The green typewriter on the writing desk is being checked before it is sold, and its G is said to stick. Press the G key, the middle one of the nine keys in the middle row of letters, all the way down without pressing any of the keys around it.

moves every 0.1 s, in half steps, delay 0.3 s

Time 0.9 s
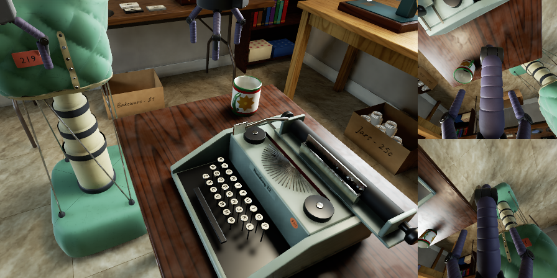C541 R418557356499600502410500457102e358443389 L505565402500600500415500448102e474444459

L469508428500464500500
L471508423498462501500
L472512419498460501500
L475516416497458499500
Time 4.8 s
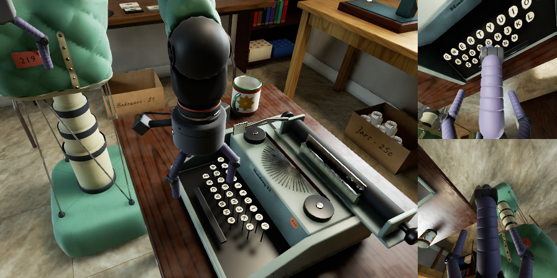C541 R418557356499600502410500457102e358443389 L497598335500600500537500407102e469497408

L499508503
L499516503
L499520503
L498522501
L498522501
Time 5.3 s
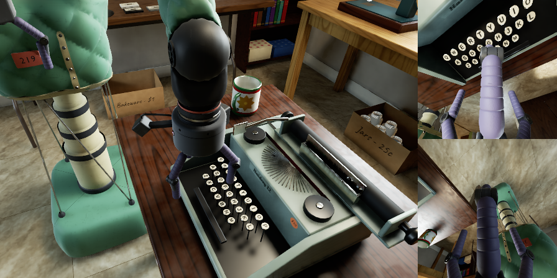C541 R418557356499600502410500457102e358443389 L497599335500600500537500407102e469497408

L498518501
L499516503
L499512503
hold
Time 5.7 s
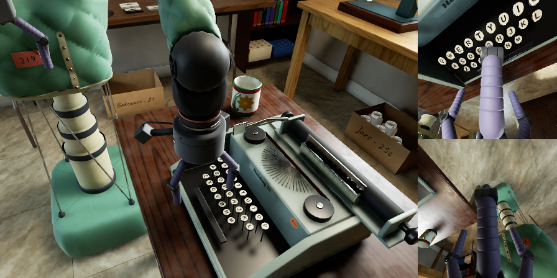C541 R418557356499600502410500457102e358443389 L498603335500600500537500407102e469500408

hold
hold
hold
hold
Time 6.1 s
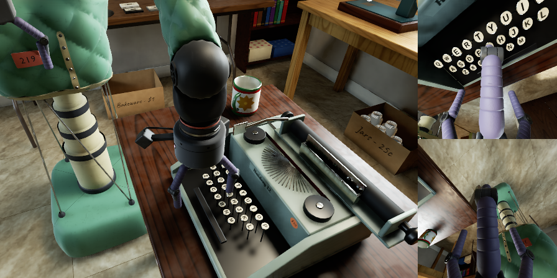C541 R418557356499600502410500457102e358443389 L498606335500600500537500407102e469503407

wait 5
L498498501
L498500501
L498504501
L500504500
hold
L499502503
L499502503
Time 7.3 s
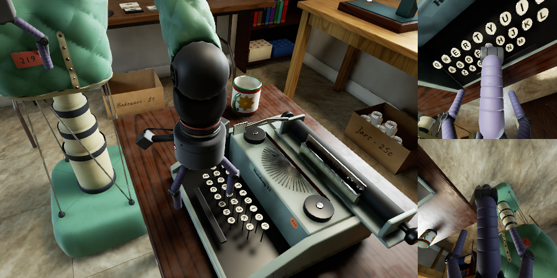C541 R418557356499600502410500457102e358443389 L498606335500600500537500407102e469504407

L499502503
L499502503
L499500503
L497502503
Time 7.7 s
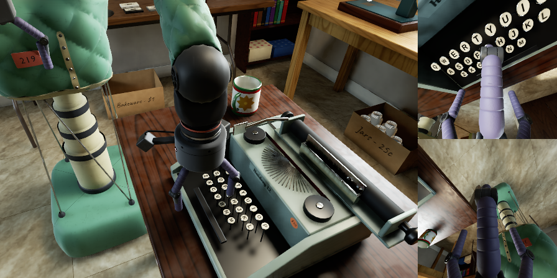C541 R418557356499600502410500457102e358443389 L498607335500600500537500407102e469505407

hold
L497502503
L497502503
L496502501
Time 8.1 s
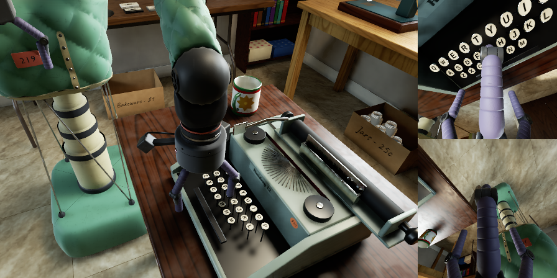C541 R418557356499600502410500457102e358443389 L498608335500600500537500407102e469505407

L496502501
L497502503
L497502503
L497502503
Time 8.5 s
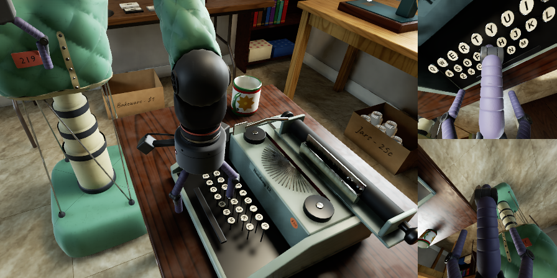C541 R418557356499600502410500457102e358443389 L498609335500600500537500407102e469506407

L497502503
L497502503
L497502503
L497504503
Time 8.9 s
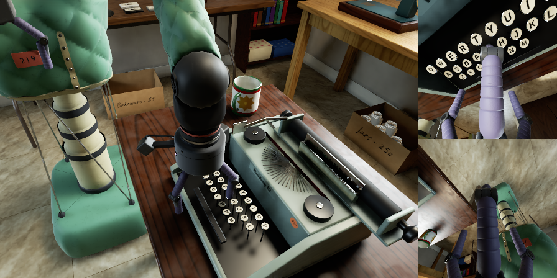C541 R418557356499600502410500457102e358443389 L498609335500600500537499407102e469506407

hold
L497504503
hold
L497506503
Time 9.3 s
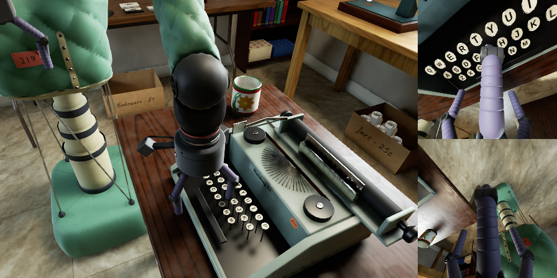C541 R418557356499600502410500457102e358443389 L498610335500600500537499407102e469507407

L497506503
L499496503500500500500
L497496503
L495496504501500502500
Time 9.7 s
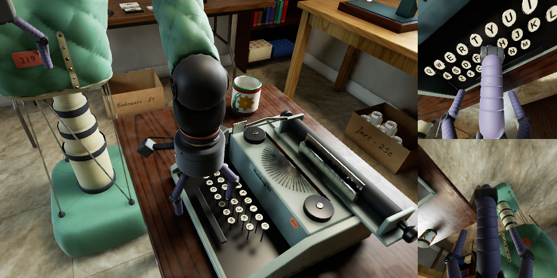C541 R418557356499600502410500457102e358443389 L498610335501600499537499407102e468507407

hold
L497496503
hold
hold
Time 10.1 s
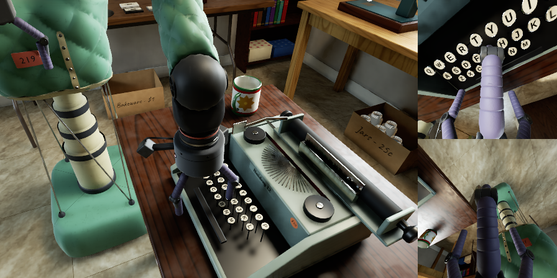C541 R418558356499600502410500457102e358443389 L498610335501600499537499407102e468507407

L497494503
L497490503
L499484503
L499478503
L499470503
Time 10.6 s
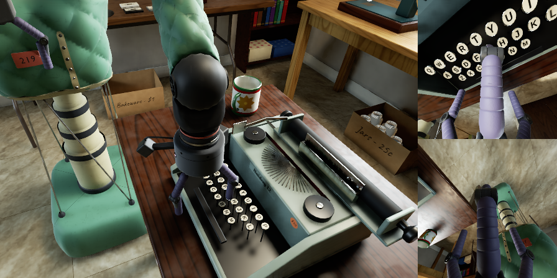C541 R418557356499600502410500457102e358443389 L498610335501600500537499407102e468506407

L497462503
L497456503
L494450502
L492444503
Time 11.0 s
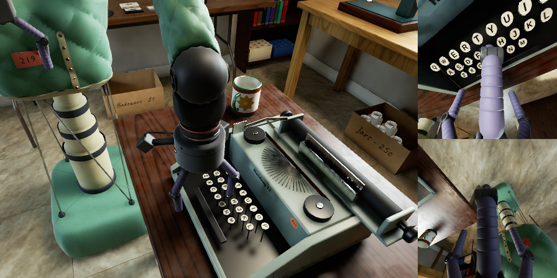C541 R418557356499600502410500457102e358443389 L498607335501600500537499407102e469504407

L486438507
L478434510
L469430513
L459428516
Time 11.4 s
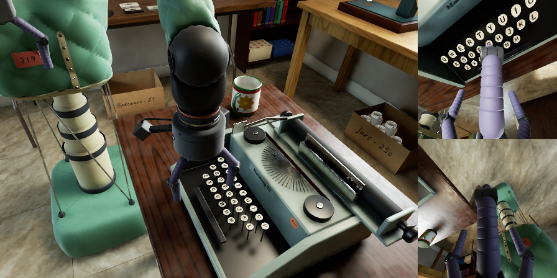C541 R418557356499600502410500457102e358443389 L497600335501600500537499407102e469499408

L450428520
L447432523
L447436523
L452446521
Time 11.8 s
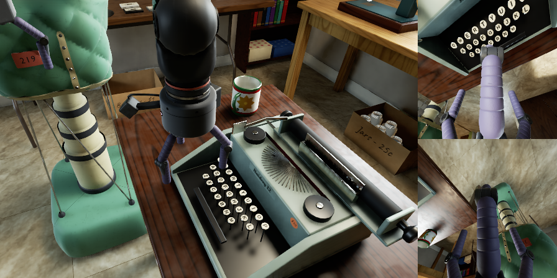C541 R418557356499600502410500457102e358443389 L493589337501600499537499407102e468488411

L460452518
L467464516
L477472512
hold
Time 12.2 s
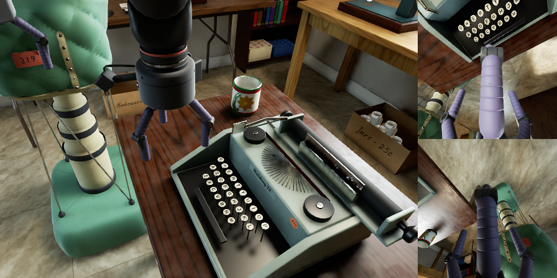C541 R418557356499600502410500457102e358443389 L485580340501600499537499407102e465476414

hold
hold
hold
hold
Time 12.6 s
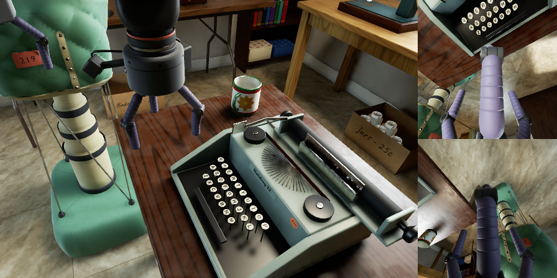C541 R418557356499600502410500457102e358443389 L482576342501600499537499407102e464471416

hold
hold
hold
hold
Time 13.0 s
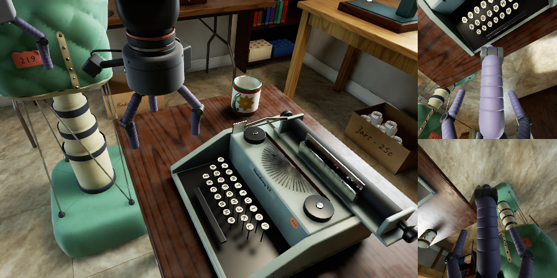C541 R418557356499600502410500457102e358443389 L481576342501600500537499407102e464471416

hold
hold
hold
hold
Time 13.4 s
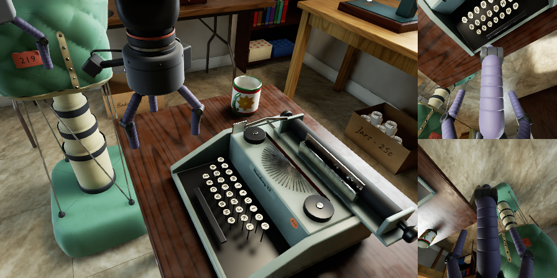C541 R418557356499600502410500457102e358443389 L481576342501600500537499407102e464471416

done
